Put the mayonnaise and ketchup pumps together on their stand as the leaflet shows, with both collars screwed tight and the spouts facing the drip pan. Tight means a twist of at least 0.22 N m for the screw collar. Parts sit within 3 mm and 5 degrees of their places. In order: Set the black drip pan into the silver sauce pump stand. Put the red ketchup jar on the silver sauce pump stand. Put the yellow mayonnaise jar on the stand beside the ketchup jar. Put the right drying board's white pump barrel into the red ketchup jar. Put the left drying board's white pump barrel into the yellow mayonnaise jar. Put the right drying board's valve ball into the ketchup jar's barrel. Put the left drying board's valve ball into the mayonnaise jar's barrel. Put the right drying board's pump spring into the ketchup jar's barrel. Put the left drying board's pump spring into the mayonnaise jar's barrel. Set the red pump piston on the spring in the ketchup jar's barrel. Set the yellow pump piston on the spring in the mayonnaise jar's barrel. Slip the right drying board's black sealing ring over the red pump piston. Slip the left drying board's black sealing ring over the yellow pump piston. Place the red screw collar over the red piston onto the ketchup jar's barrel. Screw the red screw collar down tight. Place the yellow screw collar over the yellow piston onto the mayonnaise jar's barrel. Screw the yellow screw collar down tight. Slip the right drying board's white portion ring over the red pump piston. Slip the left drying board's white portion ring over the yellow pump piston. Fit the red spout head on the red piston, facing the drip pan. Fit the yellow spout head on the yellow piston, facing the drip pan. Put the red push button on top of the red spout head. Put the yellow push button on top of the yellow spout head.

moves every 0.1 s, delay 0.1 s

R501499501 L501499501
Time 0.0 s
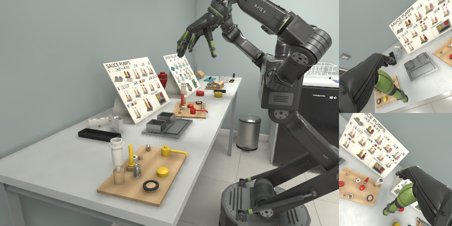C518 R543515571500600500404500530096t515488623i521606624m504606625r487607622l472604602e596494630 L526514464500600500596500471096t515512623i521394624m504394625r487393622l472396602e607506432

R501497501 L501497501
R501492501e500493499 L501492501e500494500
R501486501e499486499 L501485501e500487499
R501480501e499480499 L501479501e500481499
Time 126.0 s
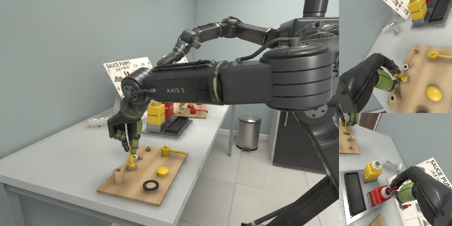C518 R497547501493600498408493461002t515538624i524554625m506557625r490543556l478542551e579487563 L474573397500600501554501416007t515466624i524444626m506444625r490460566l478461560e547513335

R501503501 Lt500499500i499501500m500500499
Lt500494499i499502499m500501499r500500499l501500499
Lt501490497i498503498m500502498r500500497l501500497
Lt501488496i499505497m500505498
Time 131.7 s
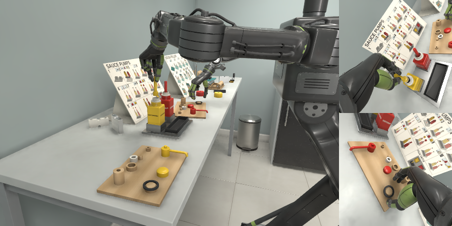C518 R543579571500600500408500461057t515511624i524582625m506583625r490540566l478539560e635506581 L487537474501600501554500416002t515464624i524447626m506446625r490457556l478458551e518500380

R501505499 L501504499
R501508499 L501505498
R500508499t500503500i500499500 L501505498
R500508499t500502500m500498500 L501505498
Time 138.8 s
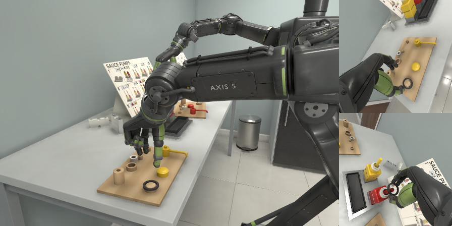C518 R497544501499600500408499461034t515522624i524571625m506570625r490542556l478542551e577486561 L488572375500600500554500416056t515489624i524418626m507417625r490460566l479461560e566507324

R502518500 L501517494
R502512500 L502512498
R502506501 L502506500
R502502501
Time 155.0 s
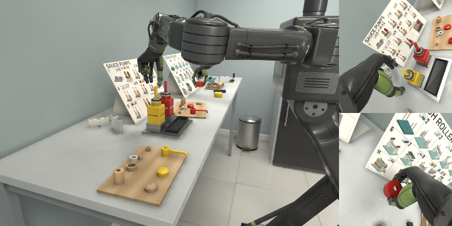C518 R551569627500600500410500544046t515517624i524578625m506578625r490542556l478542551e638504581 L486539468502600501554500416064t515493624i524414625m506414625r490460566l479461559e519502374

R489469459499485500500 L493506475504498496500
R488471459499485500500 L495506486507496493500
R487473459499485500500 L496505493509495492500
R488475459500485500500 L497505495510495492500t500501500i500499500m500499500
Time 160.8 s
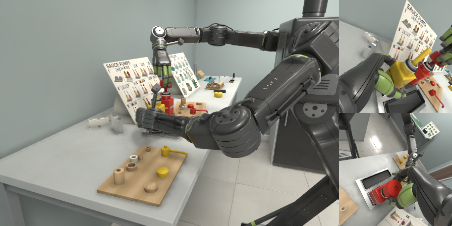C518 R496547501500600500519500402046t515517624i524578625m507578625r490543556l478542551e560498544 L486574473543533584590496456083t515502624i524404626m507405625r490460566l479461559e536547365

R501505500
R501506500
R502507500
R502508500
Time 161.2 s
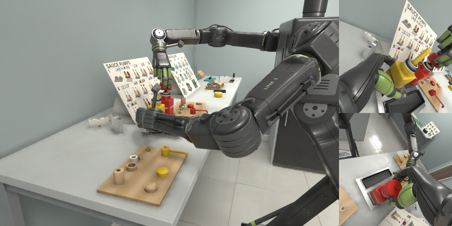C518 R496549501500600500519500402046t515517624i524578625m507578625r490543556l478542551e560499544 L486574473543533584590496456083t515502624i524404626m507405625r490460566l479461559e536547365

R502507501
hold
R502500500
hold
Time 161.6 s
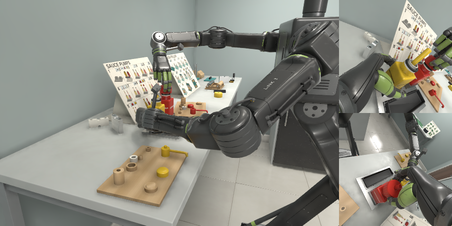C518 R496552502500600500519500402046t515517624i524578625m507578625r490543556l478542551e560500545 L486574473543533584590496456083t515502624i524404626m507405625r490460566l479461559e536547365

hold
R502500500t503519496i498489498 L502499500t500495500i499504500m500505500
Rt503520496i498488498m500491498 Li499509500
R502501500 Lt500495500i500504500
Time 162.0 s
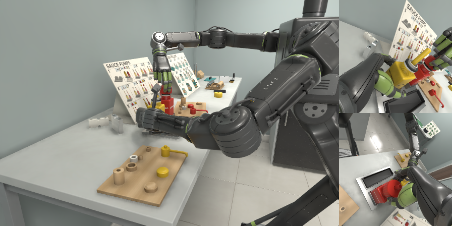C518 R496552501500600500519500402046t516517624i523578625m507578625r490543556l478542551e560501545 L487574473543533584590496456075t515499624i523408626m507408625r490460566l479461559e536547364

R502502500 Lt500495500i500504500m500505500
R502502500 Lt500495500i500504500m500505500
R501502500 Lt500495500i500509500m500505500
R501502500 Lt500495500i500504500m500505500
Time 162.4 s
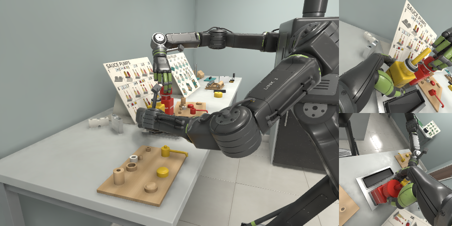C518 R496554501500600500519500402046t516517624i523578625m507577625r490543556l478542551e560501545 L487574473543533584590496456064t515493624i523415626m507414625r490460566l479461559e536547364

R502503500t501520496 Lt500490500i500504500m500510500
R502503500 Lt500496500i500505500m500505500
R501502500 Lt500491500i500510500m500505500
R501501500 Lt500501500i500504500m500501500
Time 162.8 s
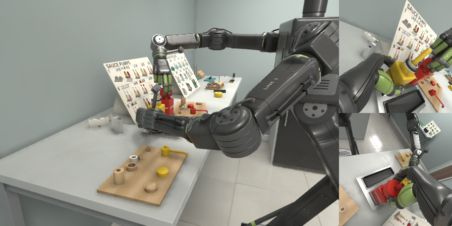C518 R496555501500600500519500402046t516517624i523578625m507577625r490543556l478542551e560502545 L486574473543533584590496456054t515488624i524419626m507419626r490460566l479461559e536547364

R502501500 Lt500492500i500501500m500505499r500500499l500500499
Lt501484498i499505499m499508498r500500497l500500498
Lt501478496i499508498m499511497l501500497
Rt500520496 Lt501480497i499509499r500500497
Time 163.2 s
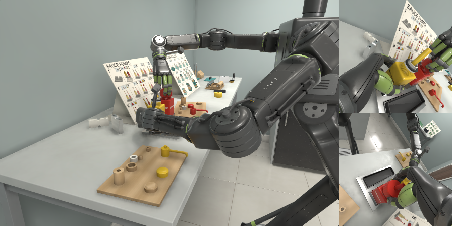C518 R496556501500600500519500402046t516517624i523578625m507577625r490543556l478542551e560502545 L487574473543533584590496456051t515486624i523419625m506419626r490460563l479461558e536547364

R501500500 Lt501480496i499511498m500513497r500500497l501499497
Li499511499
Lr500500497l500500498
R501501500 Lr500500497l500500498
R501502501
R502502501
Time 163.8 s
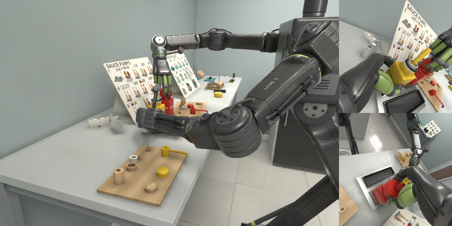C518 R496556501500600500519500402046t516517624i523578625m507577625r490543556l478542551e560503544 L487574473543533584590496456051t515486624i523420625m506420625r490460559l479461554e536547364

R502503500 Lr500499498l500499498
hold
hold
R501503501500502499500
R501503501500505500500e501497502 Lr499499499l500499499
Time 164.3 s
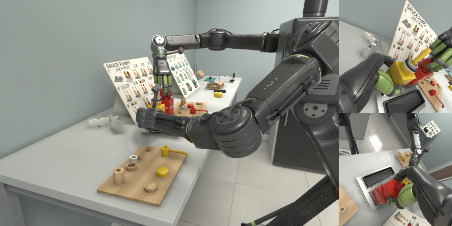C518 R496556501501600500518500402046t515517624i523578625m507577625r490543556l478542551e560503545 L487574473542533584590497456051t515486624i523420625m506420625r490459557l479459551e536547365

R501502501501509500500e504497507 Le498497501
R501502501501512500500e506499509
R501502501500515500500e510499513
R502502501500517500500e512498515
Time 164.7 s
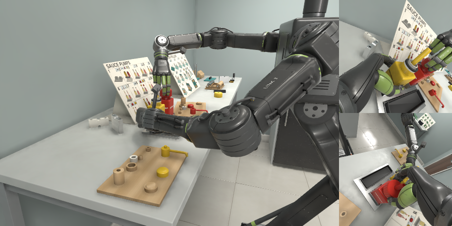C518 R496556501501600500502500400046t515517624i523578625m507577625r490543556l478542551e563501549 L487574473542532585590496456051t515486624i523420625m506420625r490458556l478458551e536547364

R501502501500519500500e511496514
R502502501500519500500e512495514
R502502501500519501500e511495513
R502502501500519501500e510494511
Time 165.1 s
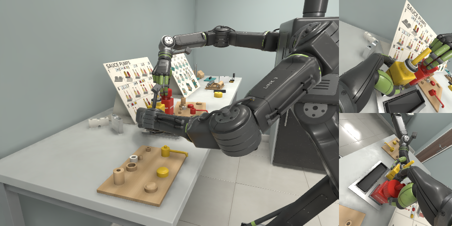C518 R496556501500600500475500403046t514517624i523578625m507577625r490543556l478542551e568498555 L487574473543533584590497456051t515486624i523420625m506420625r490458556l478458551e536546364

R502502501500519500500e509493509
R501502501500519500500e508491507
R501502501500519500500e507488505
R502502501500519500500
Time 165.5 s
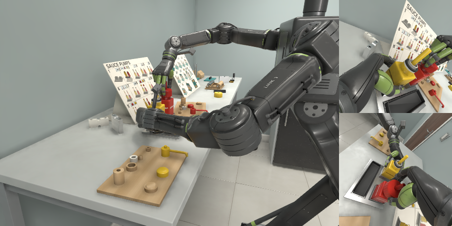C518 R496556501500600500449500414046t514517624i523577625m507577625r490543556l478542551e572493558 L487574473542533584590496456051t515486624i523420625m506420625r490458556l478458551e536547364

R502502501500519500500
R502502500500519500500
R502502500500519500500
R503501501500519500500t503521496
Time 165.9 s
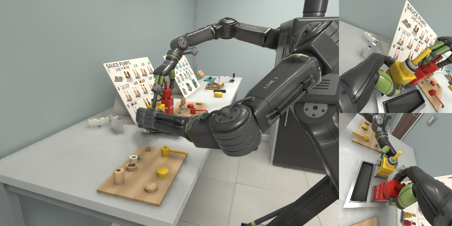C518 R497556502500600500428499431046t514517624i523577625m507577625r490543556l478542551e574486559 L487574473543533584590496456051t515486624i523420625m506420625r490458556l478458551e536547364

R503501501500519500500
R502502500500519500500e499481490
R502502500500519500500e498487491
R502501500500519499500e497491492
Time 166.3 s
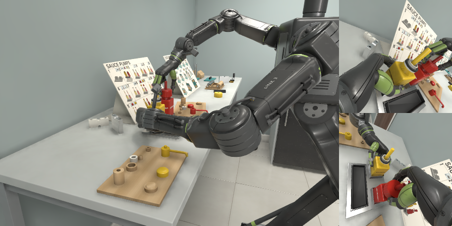C518 R497556502499600500412499453046t514517624i523578625m507577625r490543556l478542551e575478555 L487574473543532584590496456051t515486624i523420625m506420625r490458556l478458551e536547364

R502502500500519499500e496495494
R503502500501519500500e496501497
R503502500501519500500t504520496e496506499
R502502500500519500500e495509499
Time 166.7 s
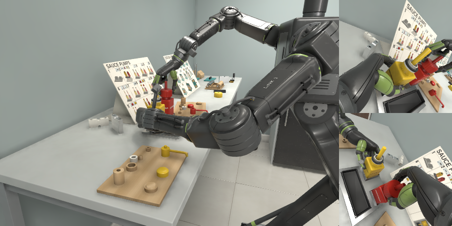C518 R497556502500600500402500479046t514517624i523578625m507577625r490543556l478542551e574477554 L487574473543532584590496456051t515486624i523420625m506420625r490458556l478458551e536547364

R502502500500519500500
R502502500500519500500
R502502499500519500500
R502502499500519500500
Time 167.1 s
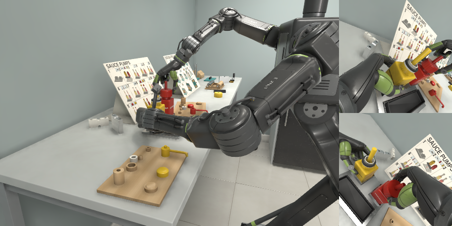C518 R497556502499600500400499506046t515517624i523578625m507577625r490543556l478542551e571478552 L487574473543533584590496456051t515486624i523420625m506420625r490458556l478458551e536547364

R502502499500518499500
R502502499500518499500
R502502499500519500500e489498485
R502502499500519500500e489498484
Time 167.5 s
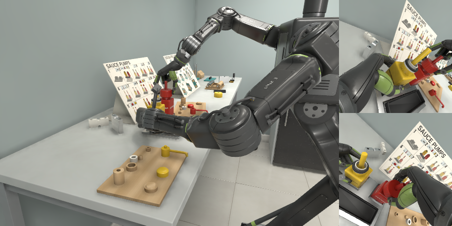C518 R497556502499600500405499532046t515517624i523578625m507577625r490543556l478542551e568477547 L487574473543533584590496456051t515486624i523420625m506420625r490458556l478458551e536547364

R502502499500519499500e489499484
R502502499500519499500
R502502499500519500500
R502502499500519500500
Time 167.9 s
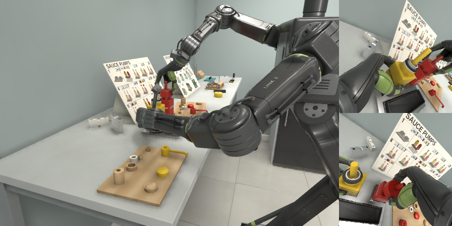C518 R497556502499600500418499557046t515517624i523578625m507577625r490543556l478542551e564476541 L487574473543533584590496456051t515486624i523420625m506420625r490458556l478458551e536547364

R502502499500519500500
R502502499500519500500
R501502499500519499500e489514489
R501502499500518499500 Lt502479497r500499500
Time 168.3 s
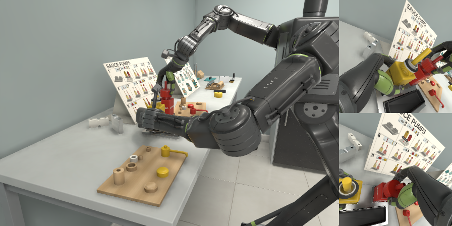C518 R497556502500600500437499577046t515517624i523578625m507577625r490543556l478542551e560479536 L487574473543533584590496456051t515486624i523420625m506420625r490458556l478458551e536547364

R501502499500516500500
R501502499500514500500
R501502499500510500500t505520496m499491498
R502502500500507500500
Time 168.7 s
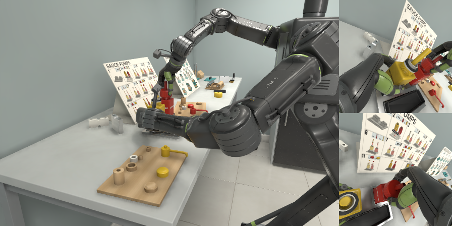C518 R497556501500600501452499588046t514517624i523578625m507577625r490543556l478542551e558481533 L487574473543533584590497456051t515486624i523420625m506420625r490457556l478458551e536547364

R502502500499504500500
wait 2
R501501500t501510499i500494500m500496500
R501500500t499500500i500500501m500500501
R501499500t500498500i500502500m500502500
R501498500t500496500i500504500m500504500
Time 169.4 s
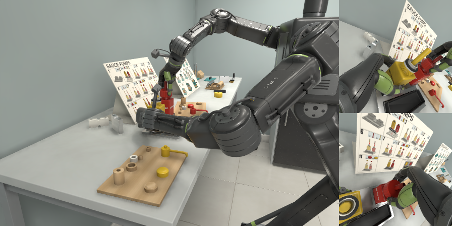C518 R497556501500600500456500590049t515515624i523579626m505578626r490543556l478542551e557481532 L487574473543533584590496456051t515486624i523420625m506420625r490457556l478458551e536547364

R501498500500496500500t500490500i500510499m500511499r500499502l500499501
R501498500500490500500t500484500i500515500m501516500r500497503l500498505
R501499501500484500500t500488500i500510500m501511500r500498506l500499504
R502499501500479500500t500494500r500499504l501498504
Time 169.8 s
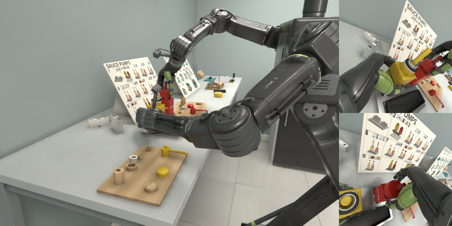C518 R497556501500600500444500583077t515501624i523593626m506593625r490540559l478540554e559481535 L487574473543532584590497456051t515486624i523420625m506420625r490457556l478458551e536547364

R502499501500473500500i501500500l501499505e511496519
R501498501500468500500r500500502e514496523
R501498500500466500500r500500502e516499525
R502499500499466500500r500500502e516503526
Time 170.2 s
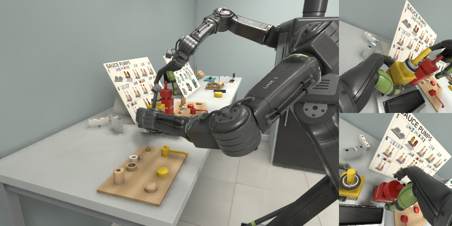C518 R497556501500600501414500550078t515500624i524593626m506593625r490540563l479539559e564479544 L487574473543532584590496456051t515486624i523420625m506420625r490457556l478458551e536547364

R502499500499466500500r500500502e517505525
R501499501500465501500r500500502e516505523
R501500501500465501500r500500502e515507520
R501499501499466500500e512507517
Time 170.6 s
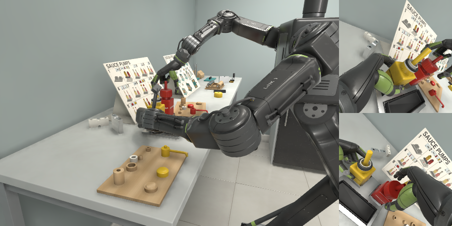C518 R497556501500600501400500501078t515500624i524593626m506593625r490540565l479539559e571481554 L486574473543533584590497456051t515486624i523420625m506420625r490457556l478458551e536547364

R502500501499467500500r500500501
R501498500500467500500
R501499500500467500500
R500498500500468501500e501529510
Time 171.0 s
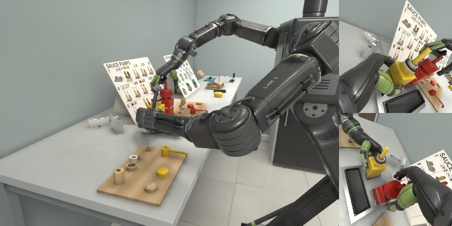C518 R497556501500600500411500454078t515500624i524593626m506593625r490540566l479539559e575486559 L487574473543533584590496456051t515486624i523420625m506420625r490457556l478458551e536547364

R501499501500467501500e498536508
R502500501500466500500
R502499500500465500500
R502499499500465500500
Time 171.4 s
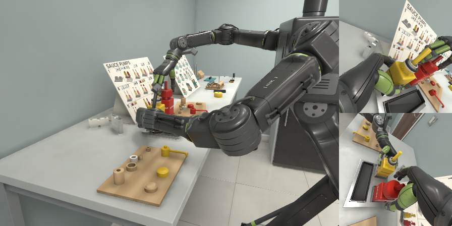C518 R497556502500600500443500418078t515500624i524593626m506593625r490540566l479539559e573499560 L487574473543533584590496456051t515486624i523420625m506420625r490457556l478458551e536546364

R502499499500465500500
R501499499500465500500
R501499499500464501500e477508474
R501499500500465501500e476504470
